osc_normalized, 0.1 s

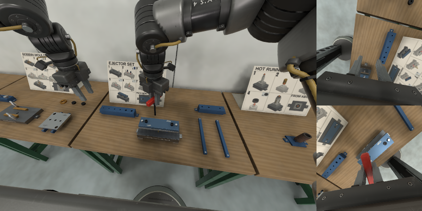R 466 53 256, 1 -1 -100, -57 -82 0, 18. L 453 345 284, 0 0 -100, 100 -6 0, 40. Base. Camera 131 8 576, 69 6 -72, 9 -100 0

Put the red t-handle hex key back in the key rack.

[0.022, -0.091, -0.004, -0.006, -0.001, 0.110, 1.00, 0.000, 0.000, 0.000, 0.000, 0.000, 0.000, 0.27, 0.000, 0.000, 0.000]
